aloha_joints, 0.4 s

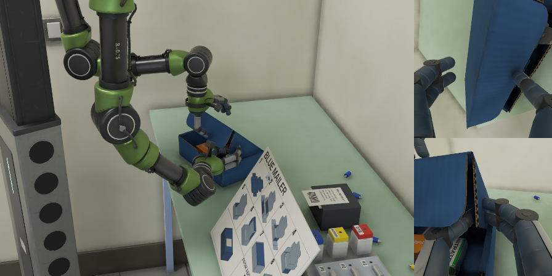R joints 8 -11 57 112 -70 -49, 465 -129 113, 98 21 2, 21 -98 0, 0, tips 0 -8 144, 12 6 146, -12 7 146. L joints -42 4 96 3 -102 53, 455 -35 173, 57 11 -81, -80 -14 -58, 78, tips 0 49 145, 12 -46 147, -12 -46 146. Torso joints 808. Base. Camera -459 -1439 1043, 47 74 -48, 85 -53 0
[-0.728, 0.064, 1.669, 0.058, -1.782, 0.920, 0.61, 0.000, 0.049, 0.145, 0.012, -0.046, 0.147, -0.012, -0.046, 0.146, 0.138, -0.196, 0.994, 1.960, -1.217, -0.861, 0.00, 0.000, -0.008, 0.144, 0.012, 0.006, 0.146, -0.012, 0.007, 0.146, 0.808, 0.000, 0.000, 0.000]

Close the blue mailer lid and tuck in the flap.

[-0.738, 0.047, 1.691, 0.053, -1.781, 0.930, 0.61, 0.000, 0.048, 0.145, 0.012, -0.046, 0.147, -0.012, -0.046, 0.146, 0.140, -0.198, 0.997, 1.955, -1.220, -0.857, 0.00, 0.000, 0.015, 0.130, 0.012, -0.013, 0.136, -0.012, -0.013, 0.135, 0.808, 0.000, 0.000, 0.000]
